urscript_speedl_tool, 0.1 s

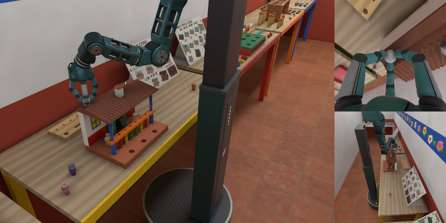R -323 536 957, 1 100 0, 98 -1 -19, 23, tips 0 -20 152, 17 10 152, -17 10 152. Base. Camera 774, 0 53 85, 100 0 0

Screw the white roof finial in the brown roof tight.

speedl(in_tool([0.000, 0.000, 0.000, 0.00, -0.02, 1.28]), a=5)
rq_move(241)
set_thumb([0.000, 0.000, 0.000])
set_index([0.000, 0.000, 0.000])
set_middle([0.000, 0.000, 0.000])
set_base([0.000, 0.000, 0.00])
